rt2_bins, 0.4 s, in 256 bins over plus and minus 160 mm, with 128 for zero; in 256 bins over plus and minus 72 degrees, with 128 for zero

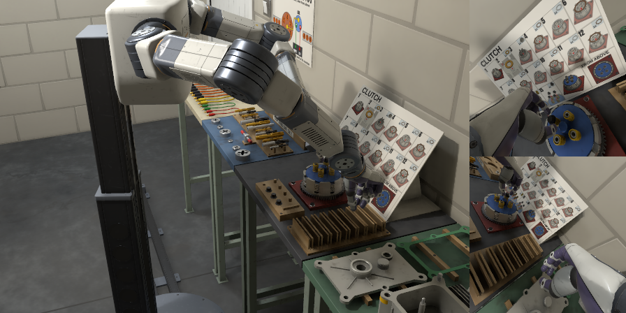R 567 -297 1022, 0 0 -100, 71 70 0, 10, tips 15 34 124, 23 59 125, 6 59 126, -10 40 66, -21 39 59. L 541 40 979, 0 -1 -100, -87 -50 1, 11, tips 15 -28 125, 15 -66 125, 7 -43 73, -10 -40 66, -22 -39 60. Base. Camera 291 -1412 1746, -2 89 -46, 100 1 -2

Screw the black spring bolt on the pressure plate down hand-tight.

0 128 128 128 128 128 128 228 128 128 128 128 128 128 128 128 128 128 128 128 128 128 128 128 128 128 128 128 211 248 128 123 128 128 130 129 128 128 128 128 128 128 128 128 128 128 128 128
